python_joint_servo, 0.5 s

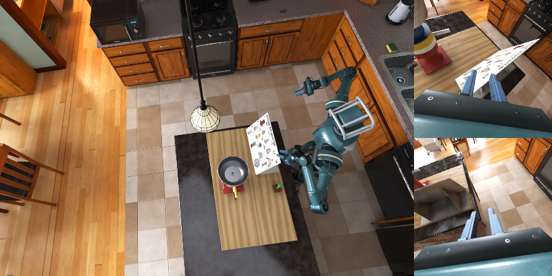R joints 56 98 -22 143 -85 65 35, 363 -265 1271, 69 26 -67, 35 -94 0, 24. L joints 83 93 -46 144 -87 71 36, 362 264 1271, 70 -26 -67, -35 -94 -1, 29. Torso joints 509. Base. Camera 534 953 2900, 20 -35 -91, -93 -35 -7
right.servo_j([0.984, 1.704, -0.392, 2.503, -1.480, 1.141, 0.606])
right.gripper.move(0.024)
left.servo_j([1.443, 1.627, -0.811, 2.512, -1.516, 1.231, 0.621])
left.gripper.move(0.029)
torso.move(0.509)
base.move(0.000, 0.000, 0.000)

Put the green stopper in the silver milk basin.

right.servo_j([0.985, 1.711, -0.397, 2.502, -1.477, 1.133, 0.602])
left.servo_j([1.444, 1.622, -0.810, 2.513, -1.518, 1.235, 0.625])
base.move(0.010, 0.023, -0.022)
